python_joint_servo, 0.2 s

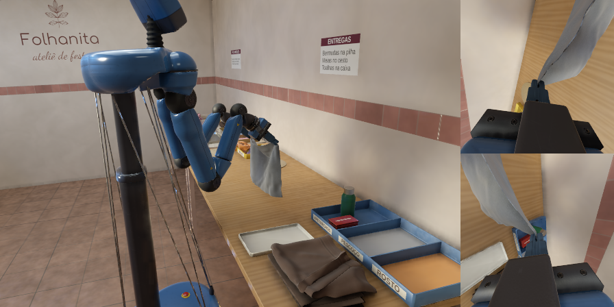R joints -28 12 138 -24 -105 -81, 515 -84 353, 74 -4 -67, 67 7 74, 2. L joints 9 4 140 8 -97 -90, 519 251 312, 73 -3 -69, -68 -8 -72, 2. Torso joints 727. Base. Camera -116 -1397 720, 29 92 -28, 95 -31 -4
right.servo_j([-0.484, 0.215, 2.408, -0.411, -1.835, -1.414])
right.gripper.move(0.002)
left.servo_j([0.149, 0.068, 2.439, 0.138, -1.699, -1.572])
left.gripper.move(0.002)
torso.move(0.727)
base.move(0.000, 0.000, 0.000)

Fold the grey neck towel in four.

right.servo_j([-0.470, 0.177, 2.400, -0.371, -1.820, -1.347])
right.gripper.move(0.000)
left.servo_j([0.161, 0.087, 2.444, 0.138, -1.744, -1.634])
left.gripper.move(0.000)
